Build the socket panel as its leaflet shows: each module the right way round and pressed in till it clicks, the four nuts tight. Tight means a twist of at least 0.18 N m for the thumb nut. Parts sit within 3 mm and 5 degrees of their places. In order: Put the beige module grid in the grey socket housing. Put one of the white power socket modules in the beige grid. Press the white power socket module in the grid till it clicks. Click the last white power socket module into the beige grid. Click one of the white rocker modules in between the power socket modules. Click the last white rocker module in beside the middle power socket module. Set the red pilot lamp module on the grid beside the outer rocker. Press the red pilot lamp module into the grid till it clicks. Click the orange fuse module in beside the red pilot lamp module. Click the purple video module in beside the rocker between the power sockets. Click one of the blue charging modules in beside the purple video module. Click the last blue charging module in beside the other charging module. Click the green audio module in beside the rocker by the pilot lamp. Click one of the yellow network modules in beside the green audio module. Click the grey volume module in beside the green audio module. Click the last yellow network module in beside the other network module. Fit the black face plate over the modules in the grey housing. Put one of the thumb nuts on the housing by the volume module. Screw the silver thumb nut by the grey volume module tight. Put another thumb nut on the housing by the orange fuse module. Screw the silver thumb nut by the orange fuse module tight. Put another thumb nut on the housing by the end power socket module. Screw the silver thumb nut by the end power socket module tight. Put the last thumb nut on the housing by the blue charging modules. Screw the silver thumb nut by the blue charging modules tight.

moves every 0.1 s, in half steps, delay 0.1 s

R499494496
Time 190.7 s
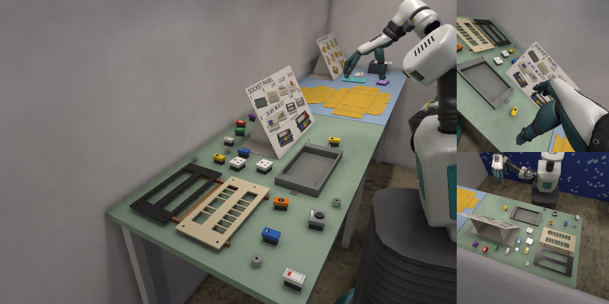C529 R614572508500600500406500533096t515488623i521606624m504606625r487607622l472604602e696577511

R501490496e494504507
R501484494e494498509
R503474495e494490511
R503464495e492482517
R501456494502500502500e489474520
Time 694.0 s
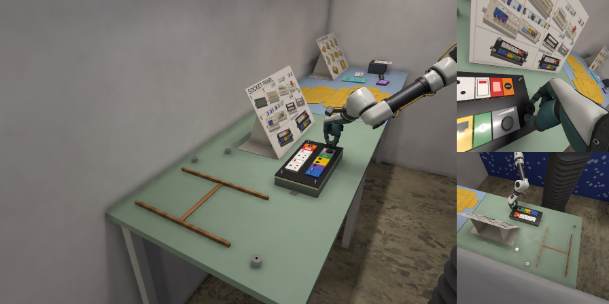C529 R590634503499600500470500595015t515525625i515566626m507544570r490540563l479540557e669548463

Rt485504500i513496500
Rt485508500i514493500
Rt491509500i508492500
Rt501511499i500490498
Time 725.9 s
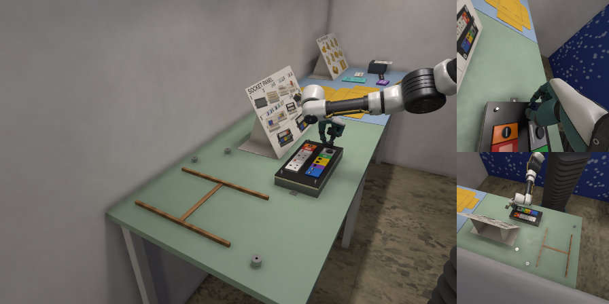C529 R587634504501600498589500546006t517536624i516570625m507545563r490543556l478542551e627567443

Ri499501500m500500506r500498507l500499504
Ri500495500m500500506r500499504l500499503
Rm500499505r500501504l501497504
Rt500499501m500500502r500500502l501498503
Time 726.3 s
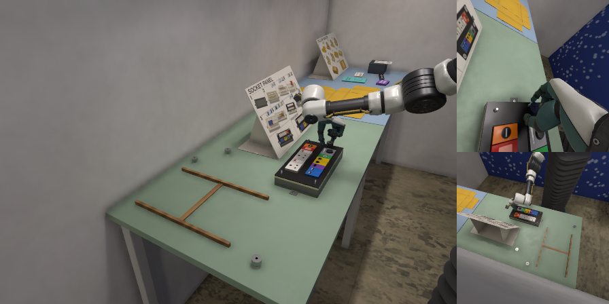C529 R587634504501600498589500545016t515526624i515571625m507544571r490541562l478540556e627567443

Rm500500502r500500502
Ri500497500l500500501
Rr500500501l500501501
Rr500499501
Rl501501501
Ri500497500
Ri500496500
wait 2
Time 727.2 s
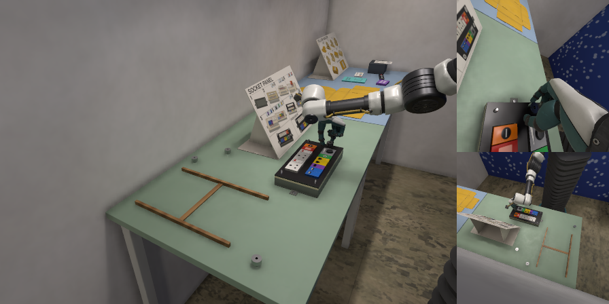C529 R588634504501600498589500546016t515525625i515569626m507544574r490540566l479539559e627567444

Ri500496499
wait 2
R501498496500492500500i500496499
R502496492500480500500
R504496491500470500500
R506496491500466500500i500496499
R506496491500464500500
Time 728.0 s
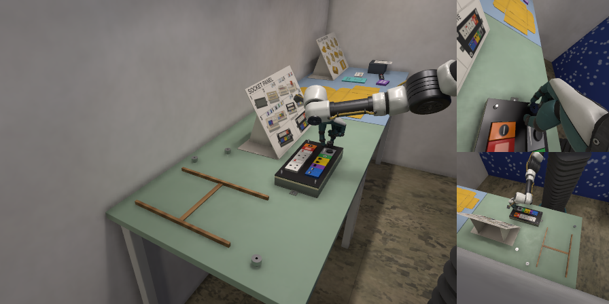C529 R588634504501600498584500555016t515525625i515569626m507544574r490540566l479539559e632568444

R504496491500464500500
R504496491500462502500
R506496493500458502500
R506496493500454500500i501495499
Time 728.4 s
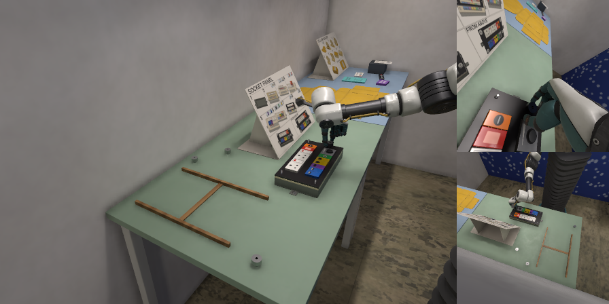C529 R589634503501600499568500574016t515525625i515569625m507544574r490540566l479539559e642569447

R506496493500454500500
R503496495500454500500
R501496494500454500500
R499496496500452500500
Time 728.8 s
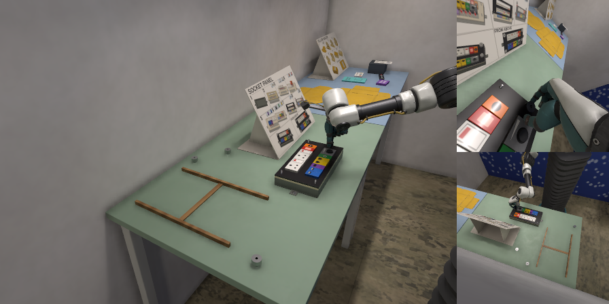C529 R590634502502600499542500591016t515525625i515569625m507544574r490540566l479539559e653567451

R499496496500452502500
R499496496500454502500
R497496493500468502500
Ri501494499
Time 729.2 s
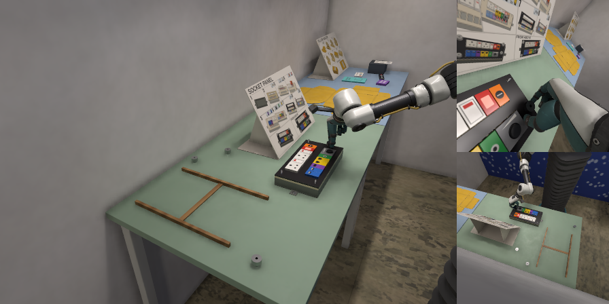C529 R590634502502600500512500599016t515525625i515569625m507544574r490540566l479539559e662561456

R498496498500502500500
hold
Ri501492499
hold
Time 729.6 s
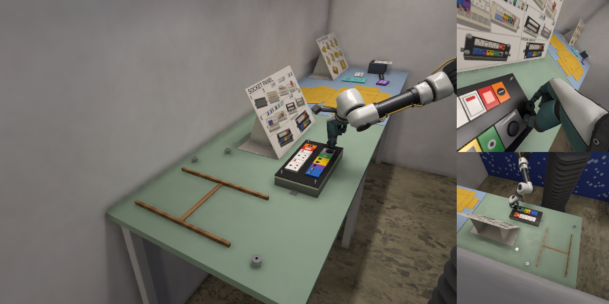C529 R591634502502600500507500600017t515525625i515570626m507544574r490540566l479539559e663560457

Ri501492498
R498496498500502500500
R497496497500516500500
R497496497500532500500
R497496495500542500500
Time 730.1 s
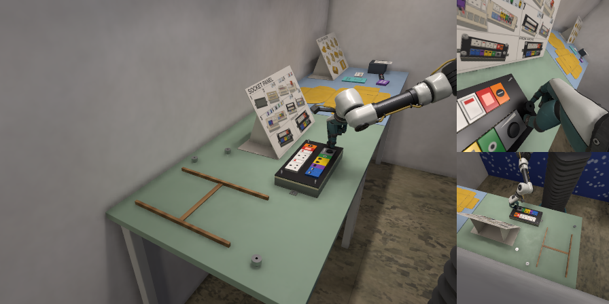C529 R590634502502600500513500599016t515525625i515569625m507544574r490540566l479539559e662561456

R499496496500544500500
R499496496500544500500
R501496496500544500500
R499496496500532500500i501493499
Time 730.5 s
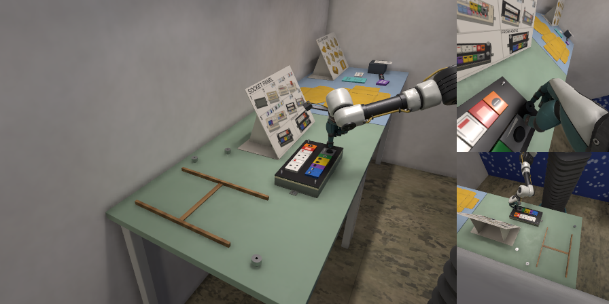C529 R590634502502600499540500592016t515525625i515568625m507544574r490540566l479539559e655566452

hold
hold
hold
Rt500506500i500499500
Ri500501500
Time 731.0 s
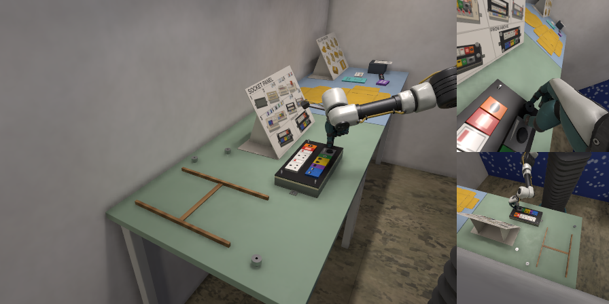C529 R590634502502600499549500587015t515525625i516567625m507544574r490540566l479539559e651567450

R500498498t500506500
Rt500505500
Rt500505500
Rt500501499
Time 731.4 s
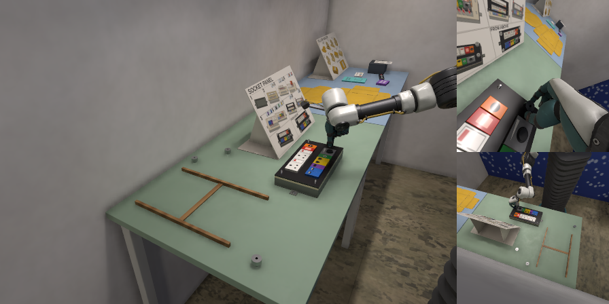C529 R590634502502600499549501587009t515532625i515569625m507544574r490540566l479539559e651567450

Rt500505498i500495499m500500499r500500499l500500499
Rt501509497i501490498m500500497r500500497l500500497
hold
Rt501510497m500500497r500500497
Rm500500497r500500497l501501498
Ri501491498m500500497l501501498
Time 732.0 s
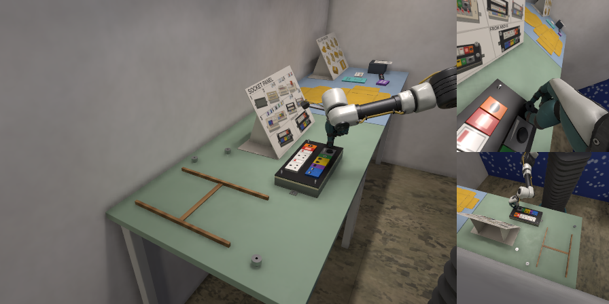C529 R590634502502600499549500587008t515532624i515567625m507544571r490540563l479539556e651567450

Rt501510497m500500497r500500497l501501498
Rm500500497r500501497l500500498
Rm500500497l500500498
hold
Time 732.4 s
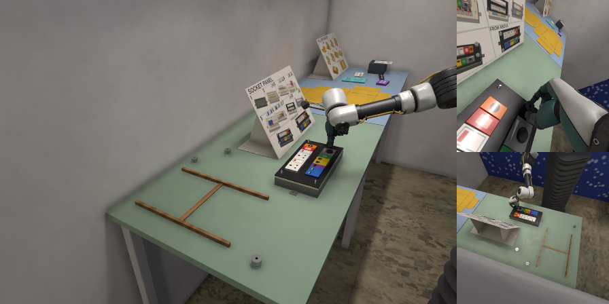C529 R590634502502600499549500587008t515532624i515567625m507544567r490540559l479541554e651567450

Rm500500497r500501498l500501498
hold
hold
Rm500501499r500501499
hold
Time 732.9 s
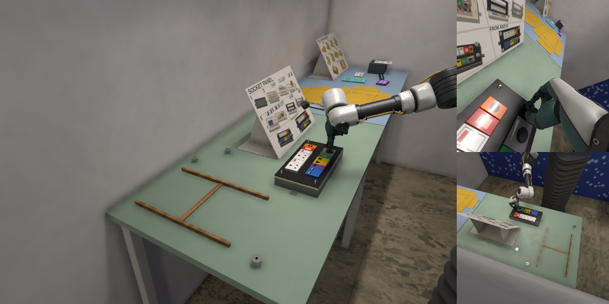C529 R590634502502600499549500587008t515532624i515567625m507545563r490542556l478541551e651567450

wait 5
R500496498500510500500
R500496498500528500500
R500496498500546500500
R501496496500552498500
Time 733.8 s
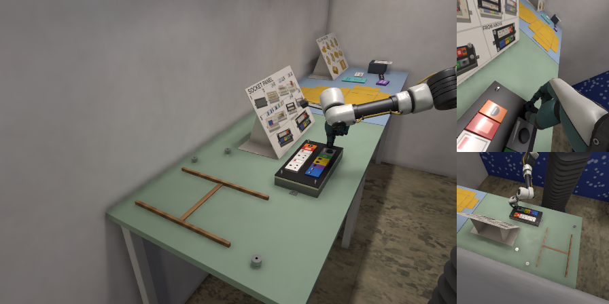C529 R590634502501600498559501581009t514532624i516566625m507545563r490542556l478541551e649568449

R501496496500554498500t503513497i501491498r499501499
R503496495500552498500t504514496i501490497
R503496495500552500500t505513496
R503496497500536500500t505511497i500491498
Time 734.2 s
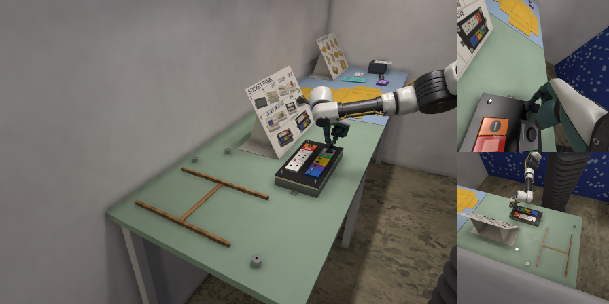C529 R590634501501600498583500555007t513533624i516565625m507545563r490543556l478542551e638569446

Rt504512497i501492498
hold
R502496500502500500500t505512496
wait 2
Rt503507498i501495499
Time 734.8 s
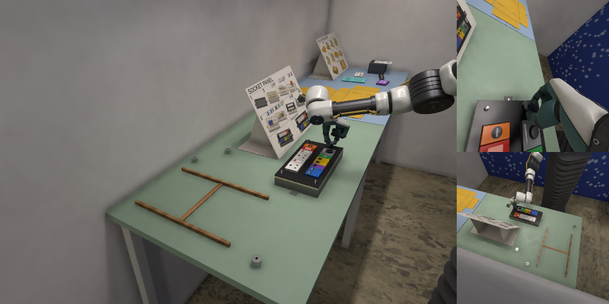C529 R590634501501600498589500545006t513534624i516564625m507545563r490543556l478542551e633568445

Rt500501500i500499500
Rt500498500i500502500
Rt500497500i500504500
hold
Rt501499500i500501500
Ri500497500
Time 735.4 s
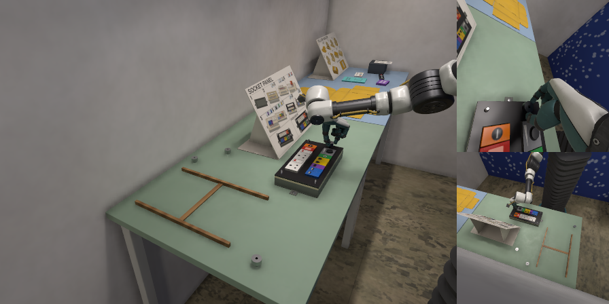C529 R591634502501600498589500545011t512530624i515568625m507545563r490543556l478542551e633568445

hold
hold
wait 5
R500490502502488500500t501491500i500506500m500499503r500499502l500499502
R498488508504476501500t501490500i499509500m500499507r501497503l500499504
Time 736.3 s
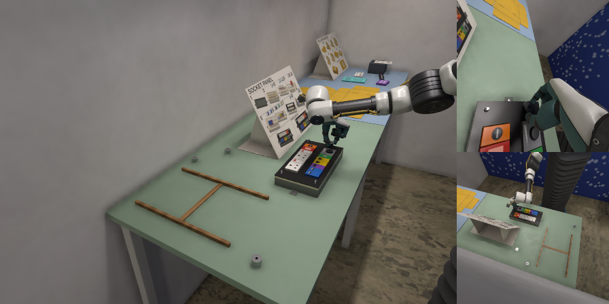C529 R591634502501600498589500545010t513530624i515565625m507545563r490543556l478542551e633568445

R501488506504466501500t501491500i499509500m500498507r500498506l500499503
R502492502502460502500t501496500i500504500m499500506r500499504l501499505
R502494498502456500500m499500505
R502496498500454500500r500500502l501499504
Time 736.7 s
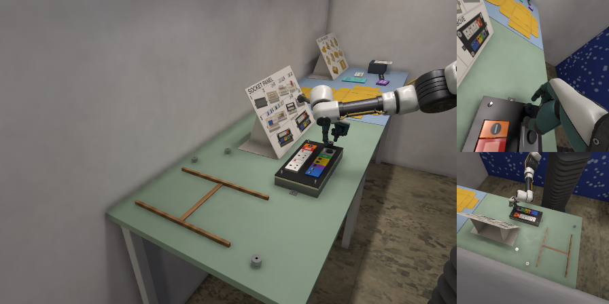C529 R590633503501600500578500562024t514520624i515575625m507543570r490540561l478540555e640569447

R500496498500454500500r500500502
R500494498500456502500m500500501r500500502
R500496498500456500500r500500502l500500501
R500496498500454500500r500500502
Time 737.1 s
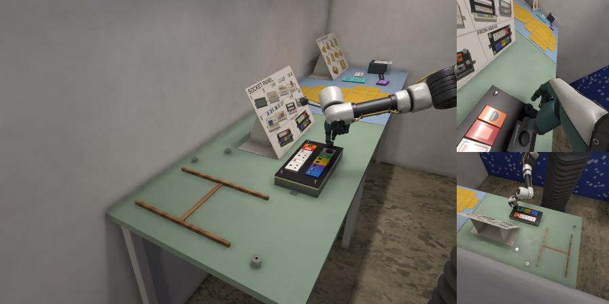C529 R590632503500600500556499583024t515519624i515574625m506543574r490540564l479539559e650567450

R500496498500454500500r500500502
R500498498500456502500
R500498498500456502500
R500496498500456500500
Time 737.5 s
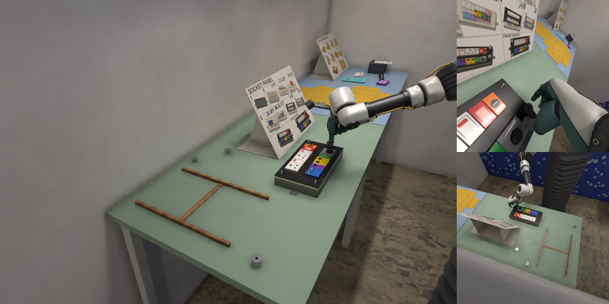C529 R590632503500600500528500596024t515519624i515574625m506543574r490540566l478539560e659563455

R500496498500456500500
R498496500500456500500
R500496500500458500500
R500498498500460500500
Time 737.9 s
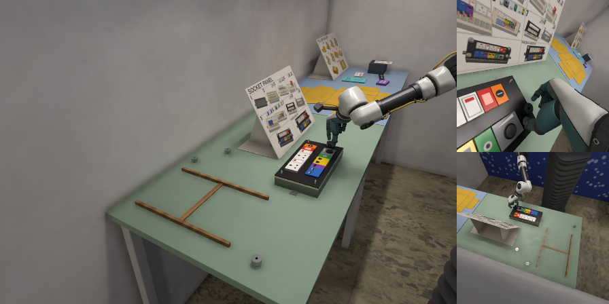C529 R591632503500600500499500600024t515519624i515574625m506543574r490540566l479539560e665555460

R500500498500466500500
R498502498500470500500
R498502498500478502500
R500504498500484500500
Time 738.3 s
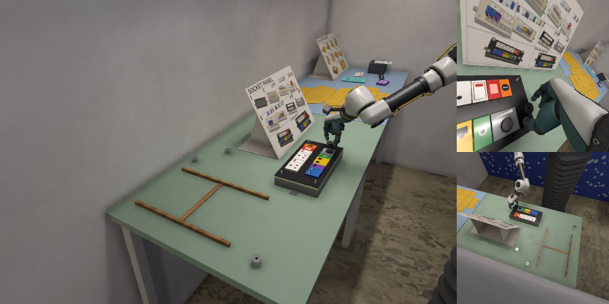C529 R590633503500600500475500597024t515519624i515574625m506543574r490540566l479539560e668548464

R498502498500490500500
R498500498
hold
hold
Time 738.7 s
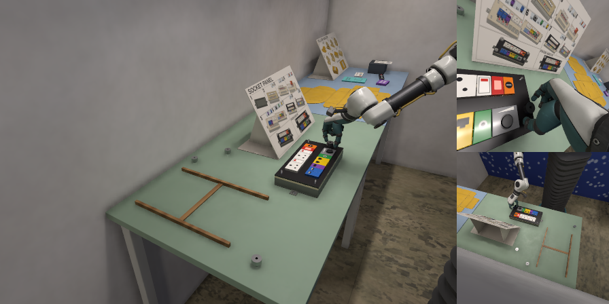C529 R590634503500600500467500594024t515519624i515574625m506543574r490540566l479539560e669547464

Rt501505500i500497500
hold
hold
Rt500503500i500497500
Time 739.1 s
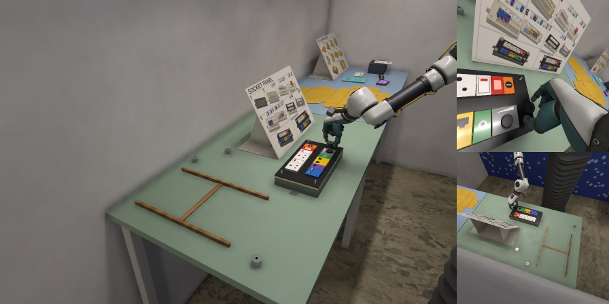C529 R591634503500600500467500594019t515523624i515572625m506543574r490540566l479539560e669547464

Rt500503500
Ri500497500
Rt500503500i500497500
Rt500503500
Rt499503500i499497500
Rt499503500i499497500
Rt500498500i500497500
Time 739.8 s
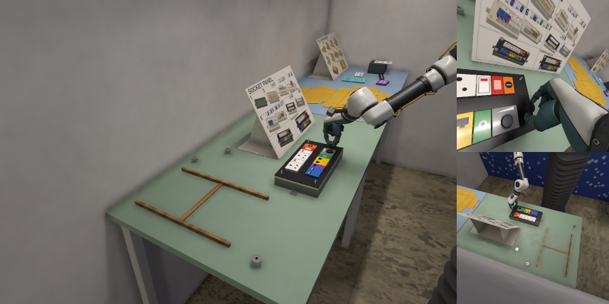C529 R591634503500600500467500594012t515528624i515568625m506543574r490540566l479539560e669547464

Rt500498500i500496500
Ri500496500
Rt501506499i501496499
Rt502518495i503486495m500500498r500500498l500500498
Rt503526491i504477491m500500497r500500497l501500497
Rt502520494i502482494m500500497
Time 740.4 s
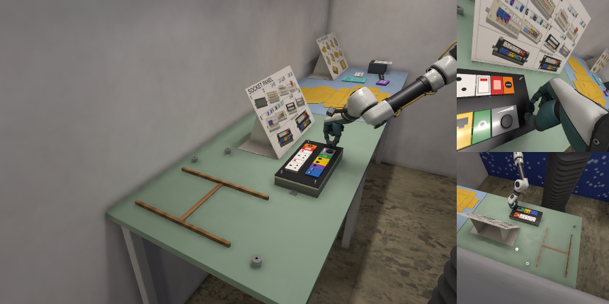C529 R591634503500600500467500595009t515530624i516564625m506543573r490540565l478539559e669547464

Rt502520493i502481493m500500497r500500497l501501497
Rt502521493i503480493m500500497r500500497
Rt503522492i504479492m500500497l500500498
Rm500500497r500500497l500500498
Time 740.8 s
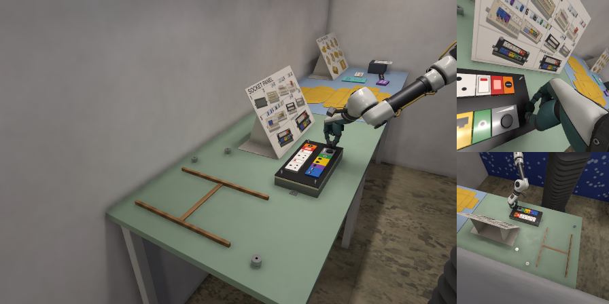C529 R591634503500600500467500594008t514531624i516564625m506543569r490540561l479540555e669547464

Rt504525491i504476491m500500497l500500498
Rt504527490i504473489m500500497r500501497l500501498
Rm500500497l500501498
R495496497500506500500t503527489m500501498r500501498
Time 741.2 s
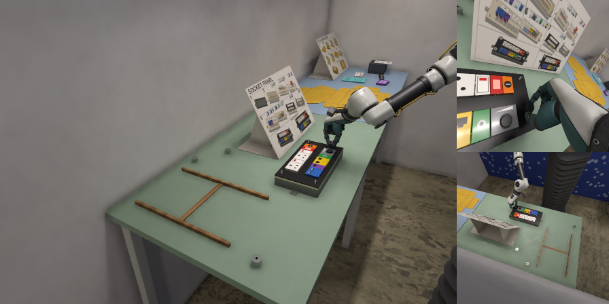C529 R591634503500600500467500595007t515531624i517564625m506543565r490541558l479540553e669547464

R497496497500512500500t504527489m500501498r500501499
R497496497500516500500
R498496498500516500500
R497496497500516500500t506527489r499501499l500501499
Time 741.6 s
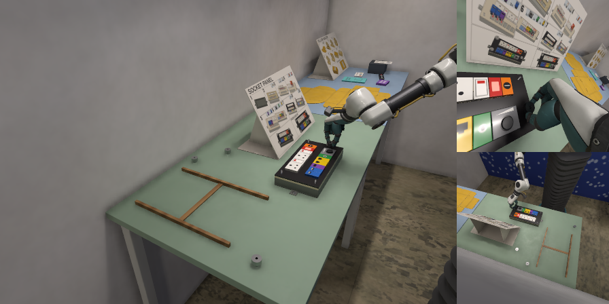C529 R591634503500600500475500597008t513531624i516563625m506544563r490542557l478541552e669549463

R497496497500516500500
R497496497500516500500
R499496496500516500500
R499496496500516500500t509528489i504474489m500501500r500501500
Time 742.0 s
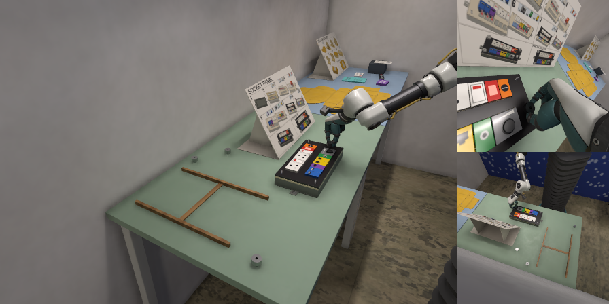C529 R591634503500600500485500599007t511531624i516563625m506544563r490542556l478542551e668553461

R499496496500516500500
R497496497500516500500
R497496497500516500500t510527489
R495496497500516500500
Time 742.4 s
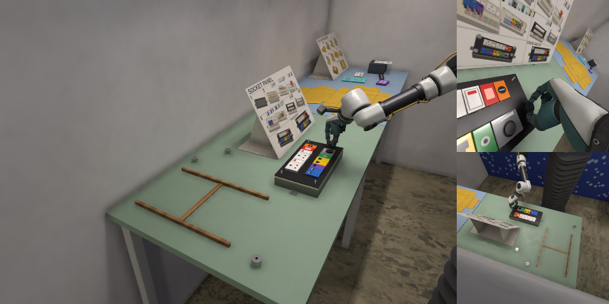C529 R591634503500600500495500600007t511532624i520563625m506545563r490543556l478542551e666555459

R495496497500516500500t512527489
R495496497500516500500
R495496495500516500500
R495496495500516500500t514528489i500473488
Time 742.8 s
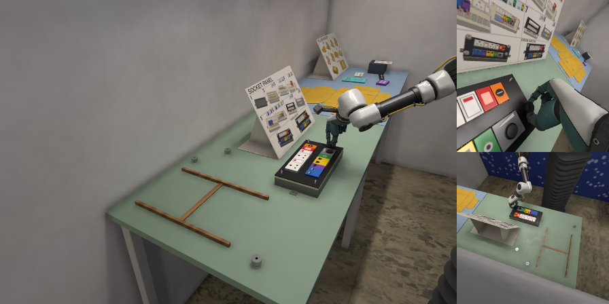C529 R591634503500600500506500600007t511532623i521563625m506545563r490543556l478542551e664559457

R495496497500514500500
R495496497500512500500t516528488i501474488
R497496495500508500500i504476490
R499496496500508500500
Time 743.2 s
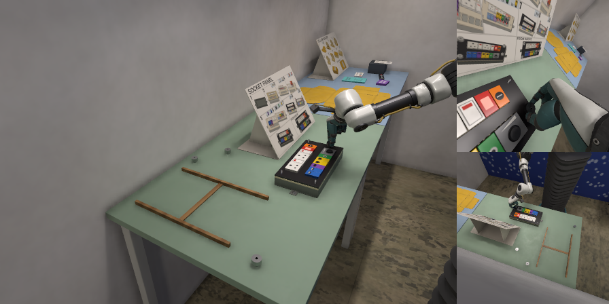C529 R590634503500600500514500599008t514531624i515563625m506545563r490543556l478542551e662561456

hold
R492496498500506502500t509528488i498472487
R490496498500506500500t509528488i497471486
R492496498500510500500
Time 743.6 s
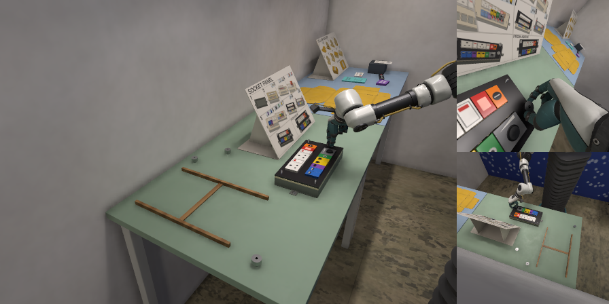C529 R591634503500600500518500598008t516531624i521563625m506545563r490543556l478542551e661562455

R497496497500514500500i501474489
R498494498500516500500t512529488i503476490
R500496498500498500500
hold
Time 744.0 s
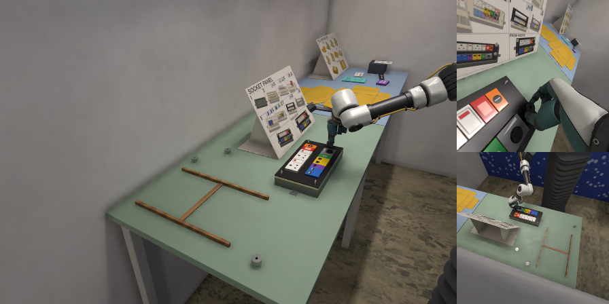C529 R590634503500600500525500597008t515531624i515564625m506545563r490543556l478542551e659563454

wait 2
R498496498
Rt509525490i503479492
Rt504511497i501491497
Rt500499500i500501500
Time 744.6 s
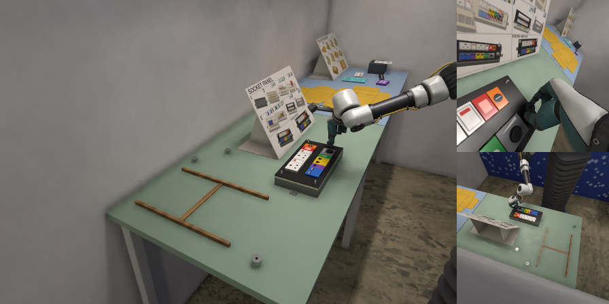C529 R590634503500600500521500598009t516531624i515564625m506545563r490543556l478542551e660563455

Rt500497500i500503500
Rt501495500i500504500
Rt501490500i500509500m500498503r500498503l500499503
Rt500492500i500507500m500499506r500497504
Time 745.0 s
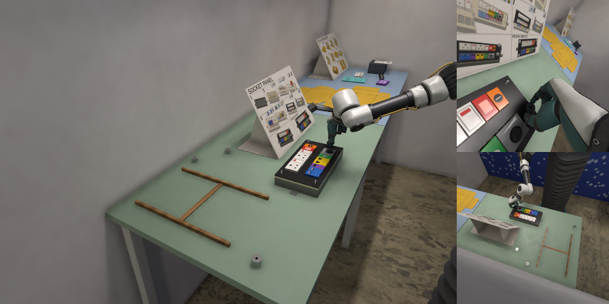C529 R590634503500600500521500598015t516527624i515568625m506545563r490543556l478542551e660563455

Rt499495500i500503500r500498506l501498506
Rm500500506r500500504l500499503
Rm500500505r500500503l500500503
R500492498t499498501m500499505r500500502l500500502
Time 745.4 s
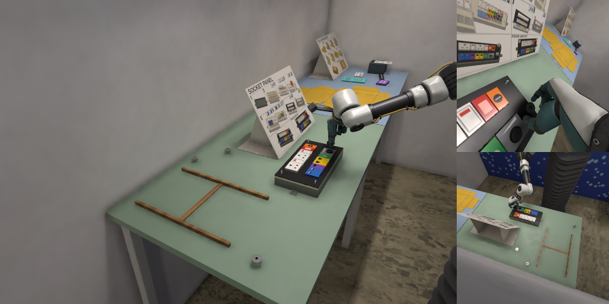C529 R590634503500600500521500598022t516522624i515573625m506544570r490541562l478540556e660563455

R499488496m500500502r500500502
R499482496m500500502r500500502
R498478498r500500502l501500501
R498472498t500501500m500500501
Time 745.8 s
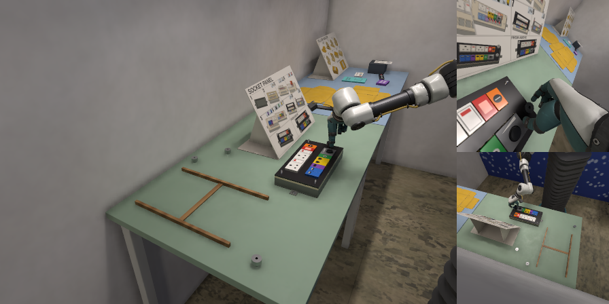C529 R590632503500600500521500598023t515520625i515573625m506543574r490540565l478540558e660561456

R500468500
R500468498l500499501
R500476498
hold
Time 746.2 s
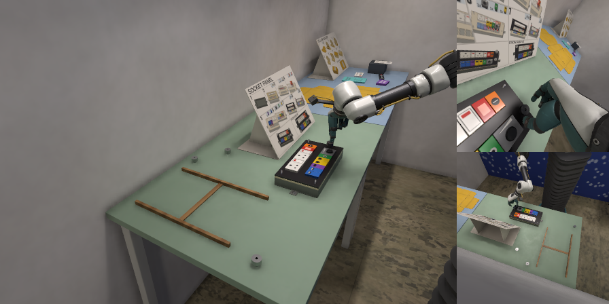C529 R590627503500600500521500598023t515520625i515573625m506543574r490540566l479539559e661556460

hold
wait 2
R492490490498494500500t500499499i500501500
R484486480496488499500
R472488467494482499500t500499500
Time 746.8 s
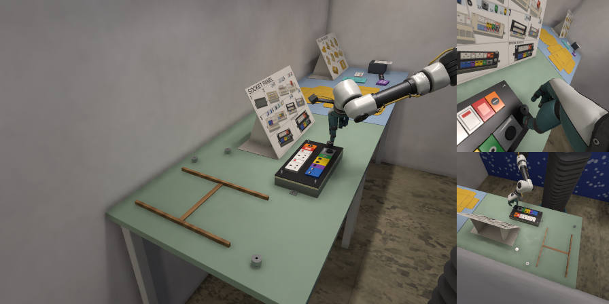C529 R590626502500600500520500598023t515521625i515573625m506543574r490540566l478539560e662554461

R465496455490476498500
R456500441488470499500
R449500433488466499500
R444500428487462501500
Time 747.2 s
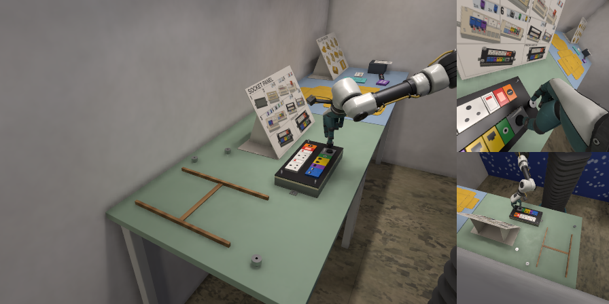C529 R584625494502600494505506600024t515519625i515574625m506543574r490540566l478539560e660557459

R440500427487462501500
R439498425489460504500
R439498423489460506500
R442498422489460506500
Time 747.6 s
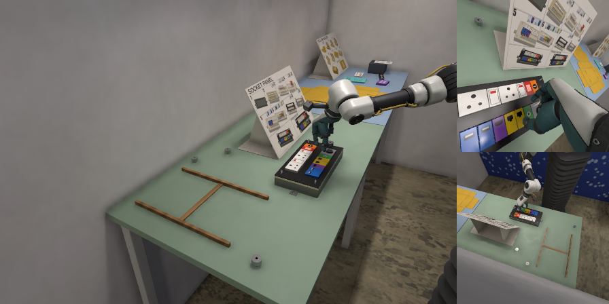C529 R572626480503599486480514597024t515520625i515574625m506543574r490540566l478539560e657565452

R442498420490462506500
R440498419492462507500
R442498422492462508500
R444496422492462508500
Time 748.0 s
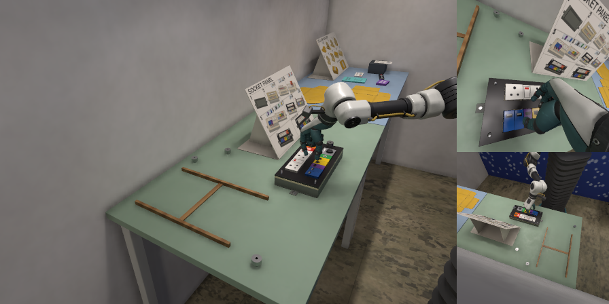C529 R561626465504598481454519587024t515520625i515574625m506543574r490540566l478539560e651574443

R446496418494462509500
R447498417494464509500
R447502417496464507500
R448504419496464507500
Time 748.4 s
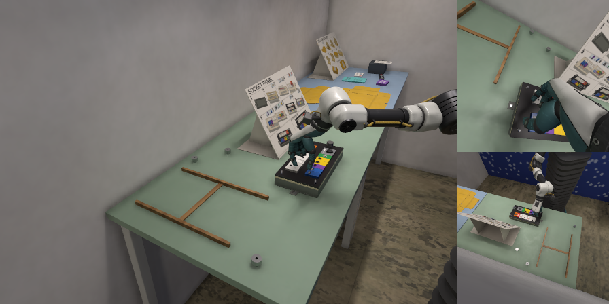C529 R550626449504597478433519572024t515520625i515574625m506543574r490540566l478539560e645580433

R449506417496464507500
R449506417496466507500
R449506417498466508500
R449506417501464506500
